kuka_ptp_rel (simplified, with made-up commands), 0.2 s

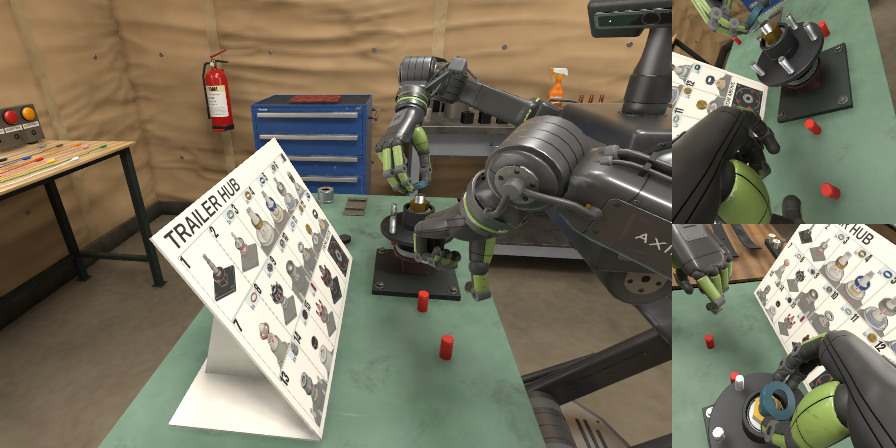R joints 109 25 -87 101 -70 56 -143, 397 79 193, -33 25 -91, 66 75 -4, 33, tips 15 23 124, 24 71 125, 6 71 125, -10 41 57, -22 41 51. L joints -29 91 49 119 120 -74 -31, 347 305 133, 0 -1 -100, -46 89 -1, 28, tips 16 -17 107, 16 -76 107, 6 -44 74, -10 -40 66, -22 -39 59. Torso joints 321. Base. Camera 428 748 423, 16 -89 -43, -99 -17 -2

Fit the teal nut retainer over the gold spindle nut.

R: PTP_REL {A1 5.31, A2 -2.29, A3 -2.94, A4 2.74, A5 -6.38, A6 0.98, A7 7.82}
R: GRIP(18.6)
R: SET_little({little_x -0.6, little_y 1.7, little_z -1.4})
